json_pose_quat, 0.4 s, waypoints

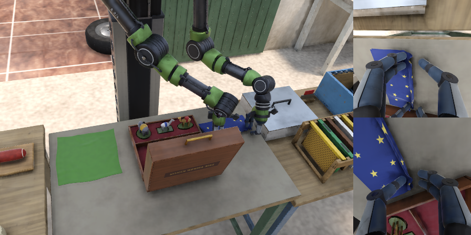R 456 221 25, 11 0 -99, 95 -28 10, 24, tips 0 -21 146, 12 20 147, -12 20 147. L 456 404 23, -17 0 -98, 98 -11 -17, 24, tips 0 22 146, 12 -20 147, -12 -20 147. Base. Camera 1184 -293 985, -65 28 -71, 32 94 9
{"right": {"position": [0.456, 0.221, 0.025], "rotation": [0.032, 0.798, 0.600, 0.043], "gripper": 0.024, "thumb": [0.000, -0.021, 0.146], "index": [0.012, 0.020, 0.147], "middle": [-0.012, 0.020, 0.147]}, "left": {"position": [0.456, 0.404, 0.023], "rotation": [0.060, -0.741, -0.665, 0.064], "gripper": 0.024, "thumb": [0.000, 0.022, 0.146], "index": [0.012, -0.020, 0.147], "middle": [-0.012, -0.020, 0.147]}, "base": [0.000, 0.000, 0.000]}

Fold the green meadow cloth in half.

{"right": {"position": [0.459, 0.220, 0.042], "gripper": 0.041, "thumb": [0.000, -0.030, 0.146], "index": [0.012, 0.028, 0.147], "middle": [-0.012, 0.029, 0.147]}, "left": {"position": [0.457, 0.404, 0.040], "gripper": 0.041, "thumb": [0.000, 0.030, 0.146], "index": [0.012, -0.029, 0.147], "middle": [-0.012, -0.029, 0.147]}}
